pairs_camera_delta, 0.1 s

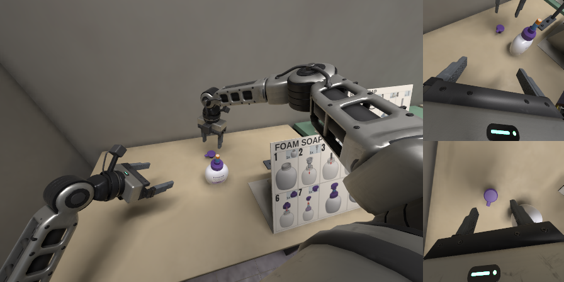R 2 6 635, 1 76 65, 84 35 -42, 70. L -177 110 459, 47 4 88, 80 41 -44, 110. Base. Head -25 41. Camera 525, 0 -75 -66

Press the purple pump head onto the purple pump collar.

R: position x=-1 y=+8 z=+13 rotation rx=+0.5 ry=-1.2 rz=-1.1 | L: position x=-12 y=-2 z=-9 rotation rx=-1.9 ry=-2.4 rz=-0.6 | base forward=+0 left=+0 turn_left=+0.0
